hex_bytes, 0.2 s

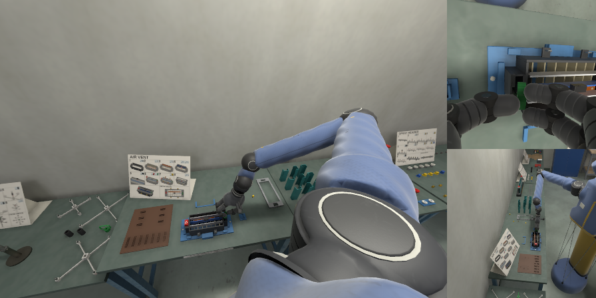R 12 774 449, -30 95 -4, -94 -31 -15, 3, tips 0 -13 158, 15 12 161, -15 12 161. Base. Camera 877, 0 59 80, 100 0 0

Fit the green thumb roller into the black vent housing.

800800800800800800FFF8007F780C8007F47F78007FF7ED800800800
